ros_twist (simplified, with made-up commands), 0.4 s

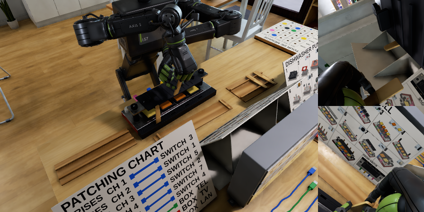R 524 -96 260, -32 -4 -95, 93 20 -32, 0, tips 15 38 124, 16 53 126, 7 43 71, -10 40 63, -21 39 57. L 500 -98 206, 94 14 -31, -14 99 0, 9, tips 15 -29 124, 16 -63 125, 7 -44 64, -10 -41 57, -22 -41 52. Base. Camera 1064 -454 767, -63 30 -71, 47 88 -5

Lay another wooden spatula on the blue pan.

right_twist: {linear: {x: 0.000, y: 0.000, z: 0.000}, angular: {x: 0.00, y: 0.00, z: 0.00}}
right_gripper: {position: 0.000}
right_thumb: {thumb_x: 0.002, thumb_y: -0.001, thumb_z: 0.002}
right_index: {index_x: 0.000, index_y: 0.000, index_z: 0.000}
right_middle: {middle_x: 0.000, middle_y: 0.000, middle_z: -0.009}
right_ring: {ring_x: 0.000, ring_y: 0.000, ring_z: -0.007}
right_little: {little_x: -0.001, little_y: 0.000, little_z: -0.004}
left_twist: {linear: {x: 0.000, y: 0.000, z: 0.000}, angular: {x: 0.00, y: 0.00, z: 0.00}}
left_gripper: {position: 0.013}
left_thumb: {thumb_x: -0.002, thumb_y: 0.027, thumb_z: 0.005}
left_index: {index_x: -0.002, index_y: -0.026, index_z: 0.005}
left_middle: {middle_x: 0.000, middle_y: 0.000, middle_z: 0.000}
left_ring: {ring_x: 0.000, ring_y: 0.002, ring_z: 0.001}
left_little: {little_x: 0.000, little_y: 0.000, little_z: 0.000}
cmd_vel: {linear: {x: 0.000, y: 0.000}, angular: {z: 0.000}}
